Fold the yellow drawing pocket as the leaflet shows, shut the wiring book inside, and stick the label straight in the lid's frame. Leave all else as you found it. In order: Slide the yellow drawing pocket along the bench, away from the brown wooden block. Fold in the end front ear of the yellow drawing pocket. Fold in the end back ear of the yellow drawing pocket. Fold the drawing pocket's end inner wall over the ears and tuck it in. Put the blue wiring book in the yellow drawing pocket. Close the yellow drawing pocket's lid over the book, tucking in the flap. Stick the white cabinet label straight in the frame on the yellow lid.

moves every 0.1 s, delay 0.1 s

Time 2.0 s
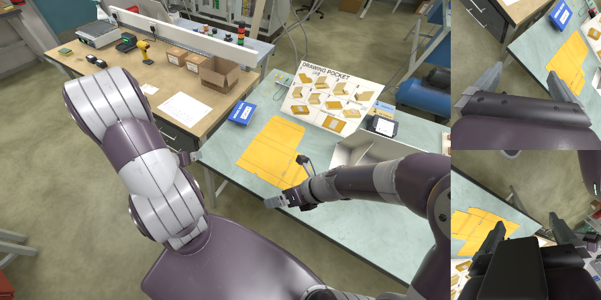C554 R543648303460590518414470458094e564538256 L464654349523573564595470500094e464544297 E530554

B472551487
B474546487
B477540489
B481535491
B484529493
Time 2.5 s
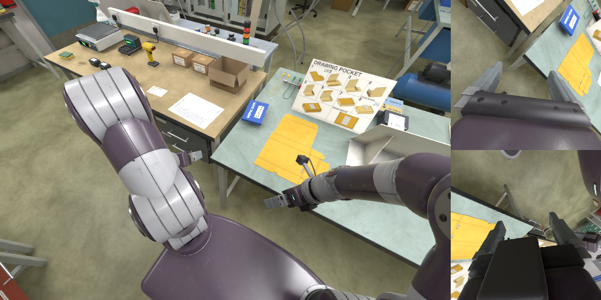C554 R544648303460590518414471458094e564538256 L464654349523573564595470500094e463544297 E530554

B488522494
B492514496
B496507498
hold
hold
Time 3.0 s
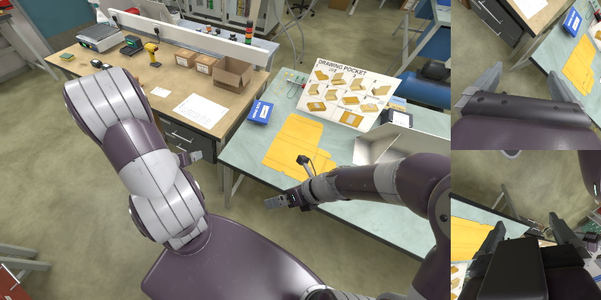C554 R544648303460590518414470458094e562538255 L464654349523573564595470500094e461544297 E530554

hold
hold
hold
hold
hold
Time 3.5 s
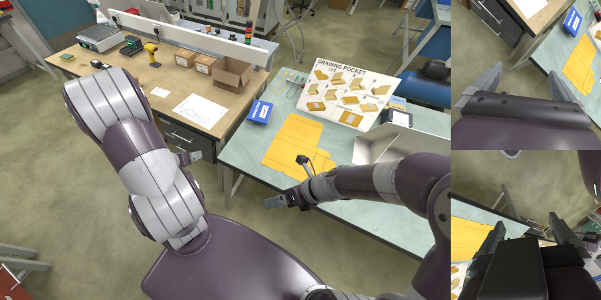C554 R543648303460590518414470458094e561538255 L463654349523573564595470500094e460544297 E530554

hold
R502500500500499500500
R506502501502496497500
R514506503504491493500
R525509505507485489500
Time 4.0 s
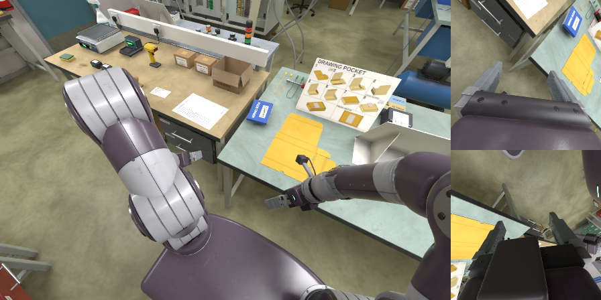C554 R545649304462591518415474454094e561539256 L463654349523573564595470500094e460544297 E530554

R535513508509478485500
R545515511510471480500
R553517513511464476500
R561516516511458472500
R568515518510452469500
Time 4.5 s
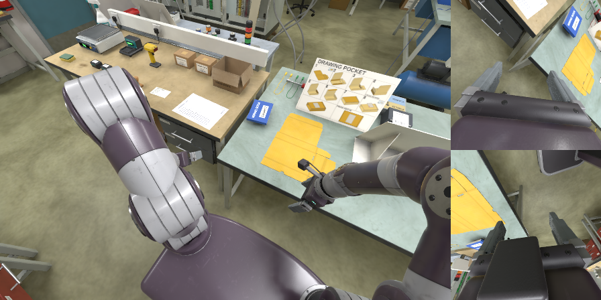C554 R567657309483597520447509416094e565542261 L463654349523573564595470500094e460544297 E530554

R572514520509448466500
R574512522507443464500
R573509523504440462500
R571507523502439460500
R567506522501438459500e530519511
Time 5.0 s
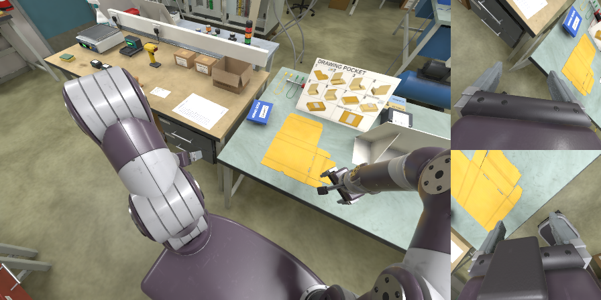C554 R603663322517593534553520418094e575550268 L463654349523573564595470500094e460544297 E530554

R563504519499438459500e532519507
R554502517498441459500
R543501515497444459500
R533502512497448461500
R524502509498452464500
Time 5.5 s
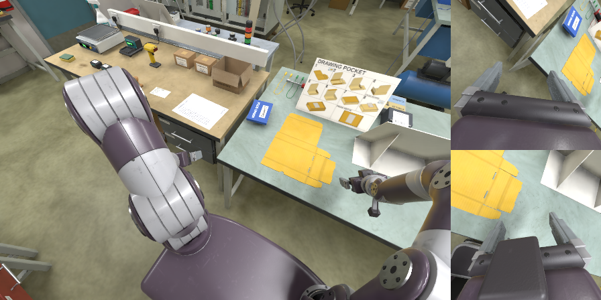C554 R630666332528576558591459510094e590561272 L463654349523573564595470500094e459544297 E530554

R516504506499456467500
R511504503500461470500
R507504501500468474500
R503503499501474479500
R500502498501480485500
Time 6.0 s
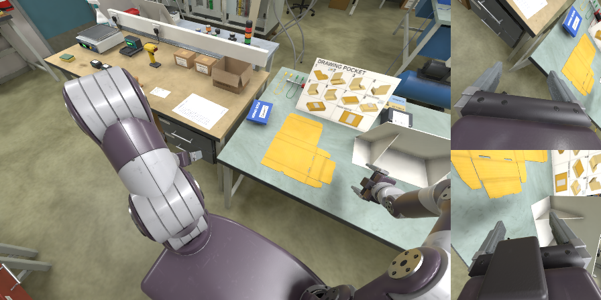C554 R637668335519565574530425558094e600570269 L463654349523573564595470500094e459544297 E530554

R500502497501487490500
R500500498501494495500
R499499499500498498500
R499499499
hold
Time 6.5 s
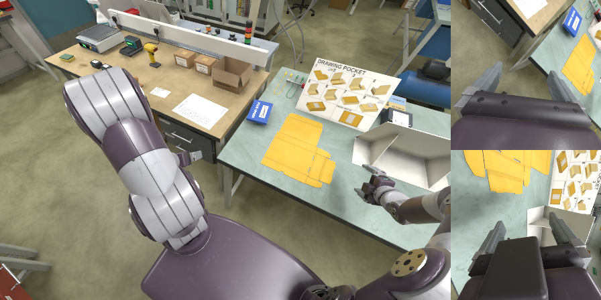C554 R637669334514562577510421561094e603573268 L463654349523573564595470500094e459544297 E530554

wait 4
R499498498
hold
R500499499
hold
R500499499501500500460 L501499501500500499489
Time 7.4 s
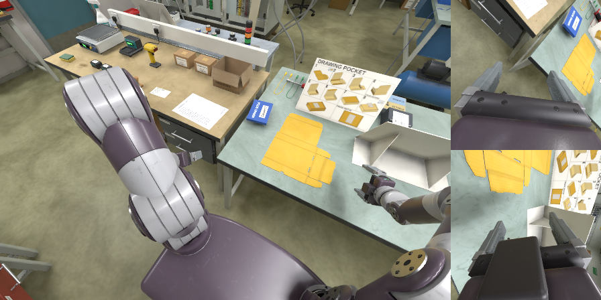C554 R637669334514562577511422561094e603572268 L463654349523573564595470500094e460544297 E530554

R500499500501500500460 L512500518499503491500
R500500501501500500460 L527502540498506480488
R499500503500500500460 L540507548494508474500
R499500502500500500467 L547510545489510473489
L552514534485511474500
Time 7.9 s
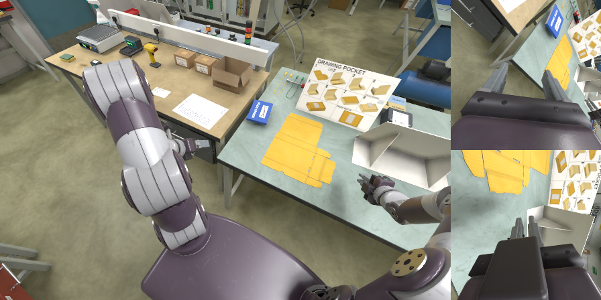C554 R637669334514561578511421560000e604573268 L476656364548567556583445495061e456549312 E530554

L555519524481512476489
L557524512477512480500
L555527502475513484500
L538520497481509489500
L515508497
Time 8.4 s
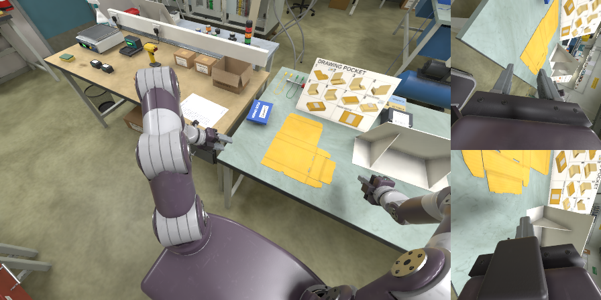C554 R637669334514561578511421560000e603573268 L504668373579559517558419508049e461567338 E530554

hold
hold
L500499499
hold
hold
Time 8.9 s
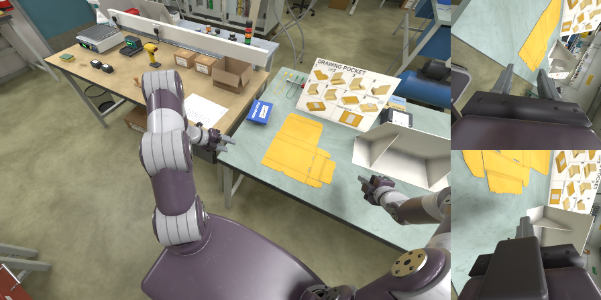C554 R637669334514561578511421560000e603573268 L506669373581557515557418510049e462571341 E530554

R500500500 L501499500
hold
R500499499
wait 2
E494499
E473496
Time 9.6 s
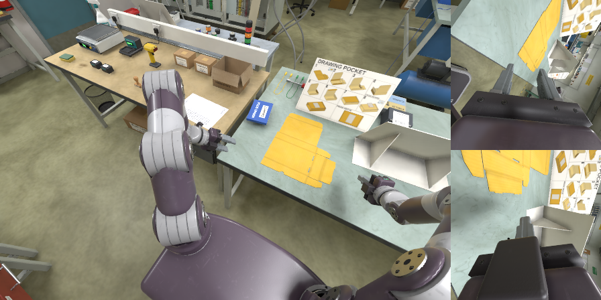C554 R637669334514561578511421560000e603573268 L506669373581557515557418510049e463571341 E530554

E442492
E413488
E399486
E407487
E435491
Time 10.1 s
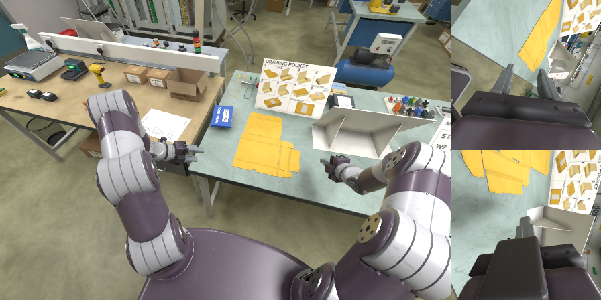C552 R599670369490561579492421561000e587574296 L463670368573557538551418526049e431572324 E513552

hold
L500499499
hold
hold
hold
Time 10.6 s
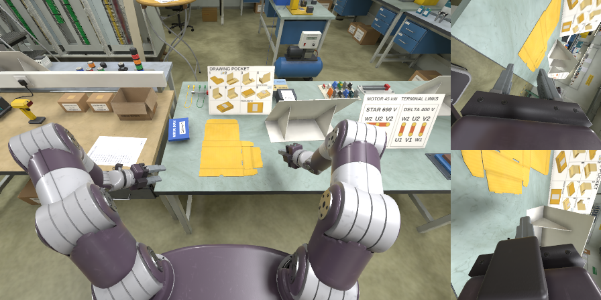C550 R565671388473561574479421557000e569575313 L432670356562557553544418537049e411572306 E500550

hold
R483505510500501500500
R466511521500502500500
R458514526500503500500
R458513525501503500500
R459512525501503500500
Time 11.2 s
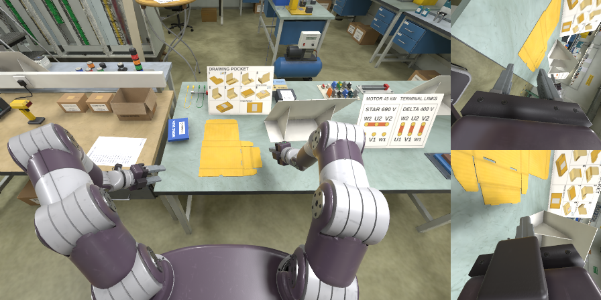C550 R554675395474561575480421558000e561579318 L432670356562558553544418537049e411572306 E500550

R459511525501503500500
R459512525501503500500
R458512526501503500500
R458512526500503500500
R458512526500503500500
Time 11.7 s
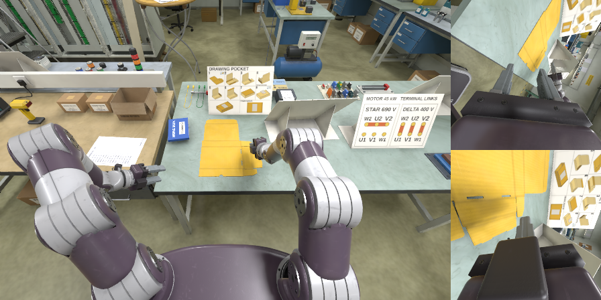C550 R532682409478561577483420558000e546591324 L432670355562558553544418537049e411572306 E500550

R459511525501503500500
R459511525501503500500
R460511525501504500500e473534508 Le499501501
R461512524501503500500e474535509 Le499501502
R464516521501503500500
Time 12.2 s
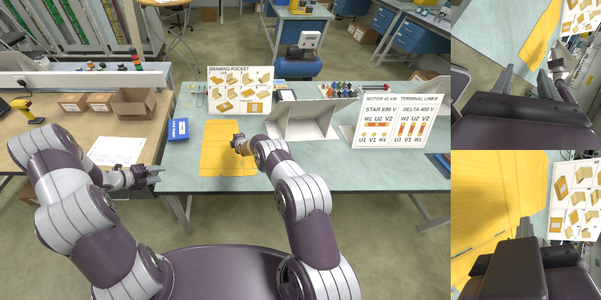C550 R511689423483561578487420559000e532606329 L432670355562557553544418537049e411572306 E500550

R470521517
R483526508
R493528501
R499521500
R501513499
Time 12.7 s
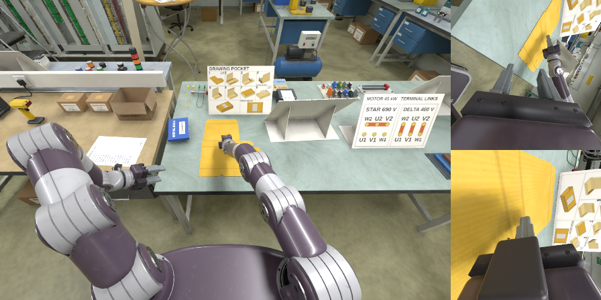C550 R498701430486561578488420559000e524625331 L432670355562557553544418537049e411572306 E500550

R501505499
R501504497
R502504493
R501504487
R500504476499499500500e497477500 Le500500499
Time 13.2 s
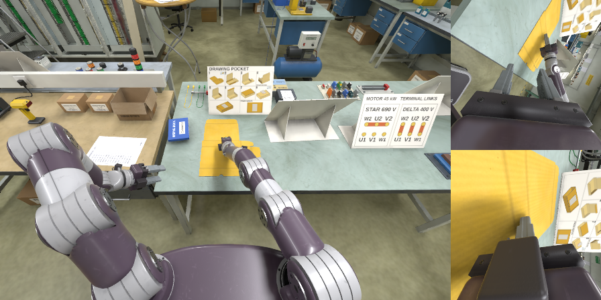C550 R498704431485559579488419558000e524630331 L432670356562557553544418537049e411572306 E500550

R499505464498497500500
R498505453497496500500
R498505448497495500500
R498505443497495500500
R497505439497495499500
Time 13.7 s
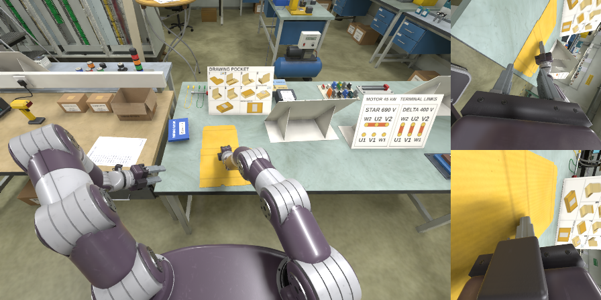C550 R497704414481558580486418556000e522615329 L432671355562557553544418537049e411573306 E500550

R497505437497495499500
R496505437497494499500
R497505441497494499500
R497506446497495499500
R498506453498496499500
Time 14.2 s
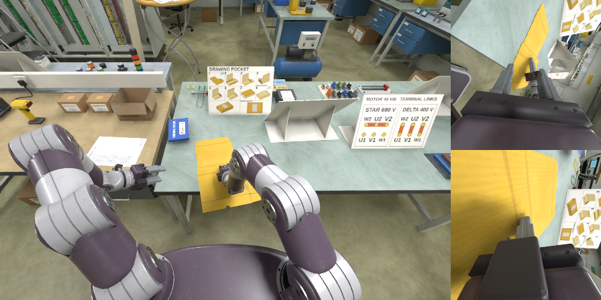C550 R495704383474558577481419555000e517604323 L432671356562557553544418537049e411573306 E500550

R498506461498497500500
R499505471497497500500
R501505479
R501505488
hold
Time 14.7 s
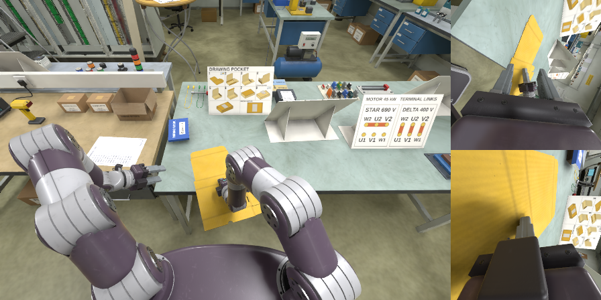C550 R493705367470558576478419554000e513602318 L432671356562557553544418537049e411573306 E500550

hold
hold
L514508487504500495500
L528517474508500490503
L534521469510500488500
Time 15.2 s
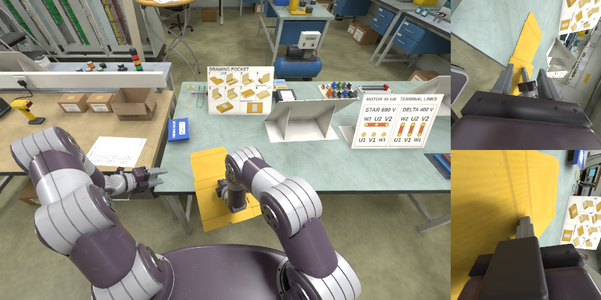C550 R493705366470559575478419554000e513602318 L436673352565553555540415534049e410575306 E500550

R503501495 L533521469511499488494
R510483492499499500500 L534520469511499488500
R519464490500497501514 L534520468510500488500
R525460486502490504507 L534520468510500488500
R530470479505484507504 L533521468510499488500
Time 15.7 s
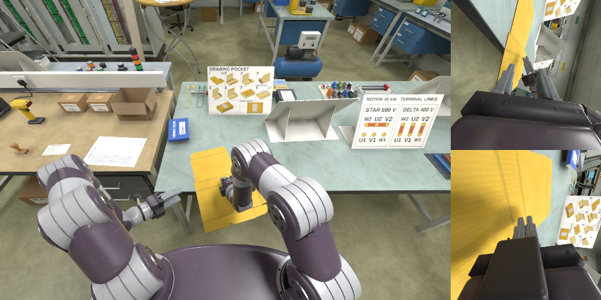C550 R498695363467558574477419554014e517595317 L453685336573526563520403517046e404598307 E500550

R533476474507478511500 L533522469510499488500
R535477470508474514505 L531524472510500489503
R537477466509472515500 L524530488507500492500
R539477464510471515506 L518535505504500495500
R540478463510471515500 L518530518502500498495
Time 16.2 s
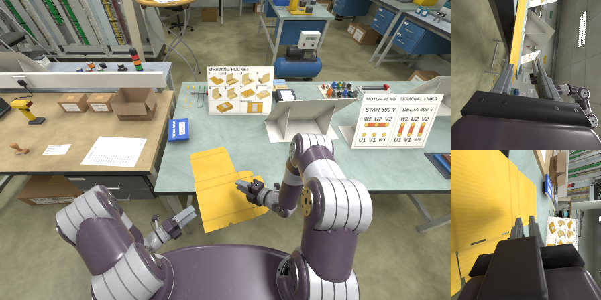C550 R516683349429539559476408532021e554592321 L467699326575501566501400501049e405631304 E500550

R541479463509471515505 L519520525500499500500
R542479462509471514500 L523510527
R543478461509471514506 L524503525
R543478461509471514500 L519499517
R541480463508473513500 L511498511500499501460
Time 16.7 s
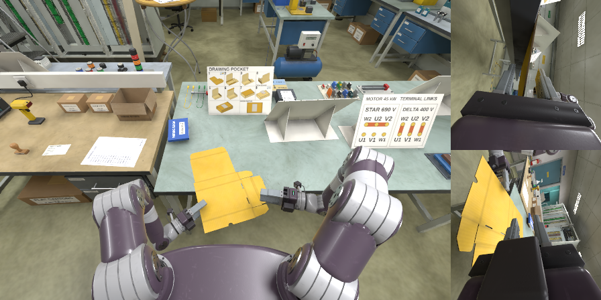C550 R535673332404513525489401509032e588597313 L477706337575500566500400500044e425641315 E500550

R526487475505482508500 L504499505500500500460
R509494489 L501499502500500500486
L499499500
hold
hold
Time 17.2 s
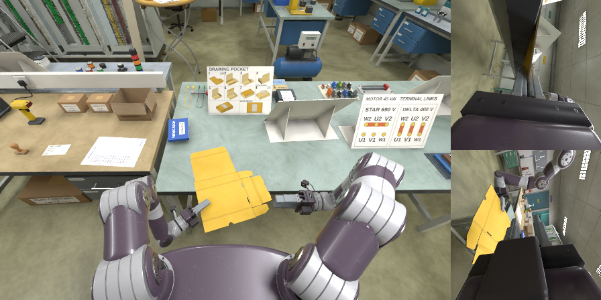C550 R546668322400501500499400500032e595600310 L481706340575500566500400500006e430640318 E500550

R500499498 L500497499
L500489499
L499480499
L498472502500502499500e493476510
L496468505501505499500
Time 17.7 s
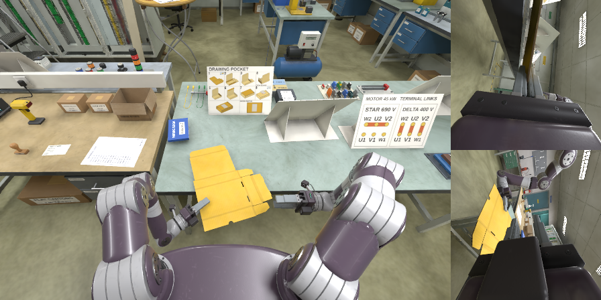C550 R546667322400500500500400500032e595601310 L480701340575501566501400501006e430636319 E500550

L496466507501507499500
L495466509501508499500
L494466509501509499500
L494466509501509500500
L495467509500508500500
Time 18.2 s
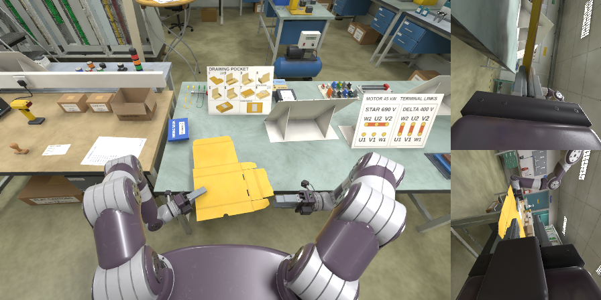C550 R546667322400500500500400500032e595600310 L478683344583501555500400501006e425618322 E500550

L494466510500508499500
L494467509501509499500
L495469508501508499500
L497480505501505499500
hold
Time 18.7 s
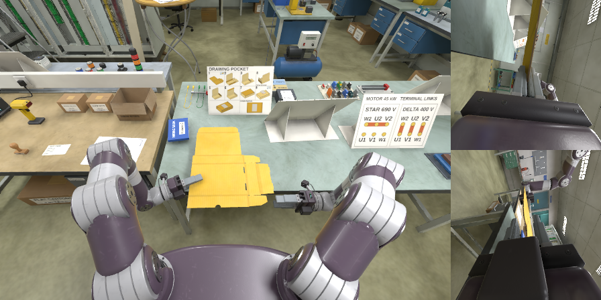C550 R546667322400500500500400500032e595600310 L475667349590501543501400501006e423599322 E500550

hold
hold
hold
hold
R499499498 L499499497
hold
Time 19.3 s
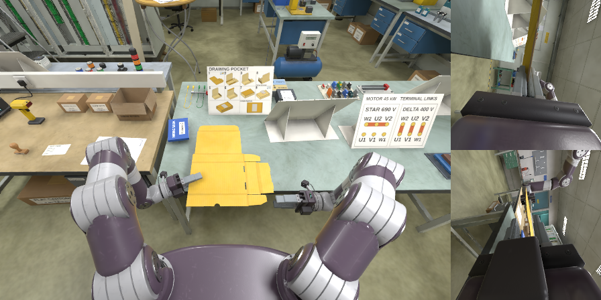C550 R546667322400500500500400500032e595600310 L475666350591500542500400500006e423598322 E500550

hold
hold
R485499498
R470498498
R462497498500499500500
R464497497
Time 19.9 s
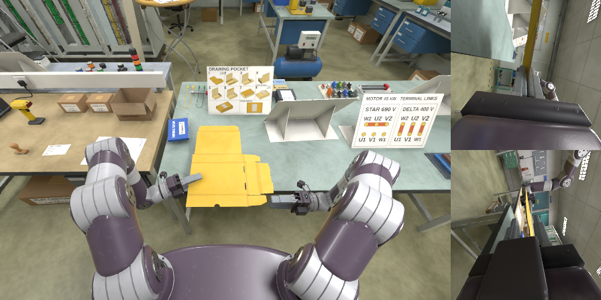C550 R540667322400500499500400500032e591599312 L475666349591500542500400500006e422598322 E500550

R474498498
R486499498500500500468
R495500499
hold
R499499499
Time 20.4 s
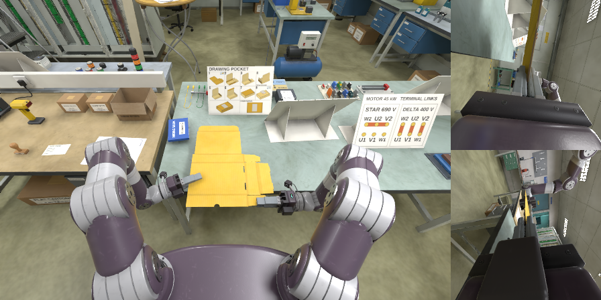C550 R529666321400500498500400500006e584598316 L475666349591500542500400500006e423598322 E500550

R499499499499500500500
R499497499491500500500
R499494500480500500500
R499491501467500500500
R499489503457500500500
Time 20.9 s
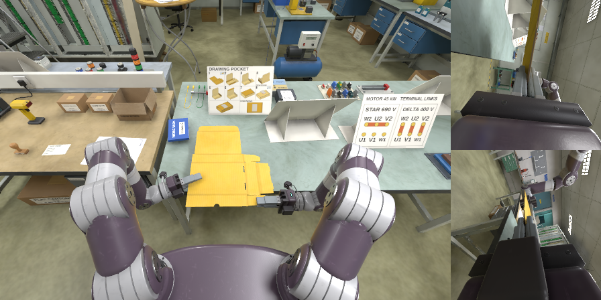C550 R529666321400500498500400509006e584597316 L475666349591500542500400500006e423598322 E500550

R499488505451501500500 L501499498
R499489507448501500500
R499491509446502501500
R499492510446504501500
R498495511447507501500
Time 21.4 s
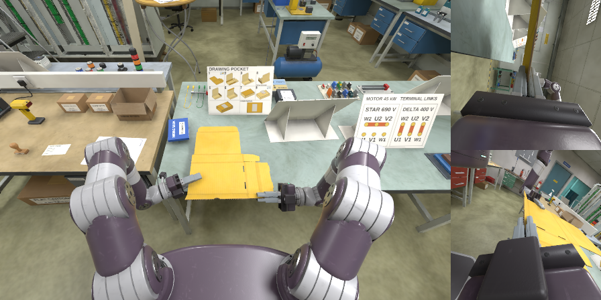C550 R529660324400499499500446584006e584593317 L475666349590500543500400501006e423598322 E500550

R498497511447510500500
R498499511447512498500
R498500510449512497500
R498501509451511495500
R498502509453508494500
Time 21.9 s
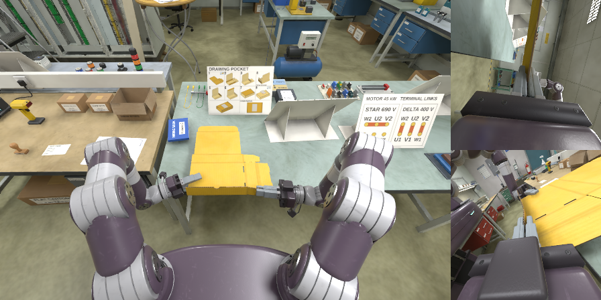C550 R529659330401506514516536592006e584587317 L475666349590500543500400500006e422598322 E500550

R498504509455506494500
R498505508458504495500
R499506506463502496500
R499506504469501498500 L501498499
R499504502480500499500
